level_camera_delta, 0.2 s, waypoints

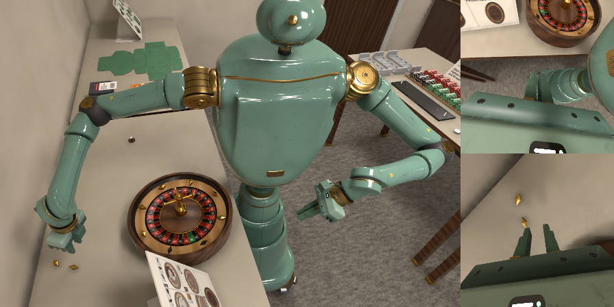R -456 833 463, -13 99 3, 18 -1 98, 25. L 235 731 515, -66 75 1, 2 0 100, 4. Base. Camera 1754, 2 68 73, 100 -3 0

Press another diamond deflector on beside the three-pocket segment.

R451518478499508501500 L500501499500500500503 B500500500
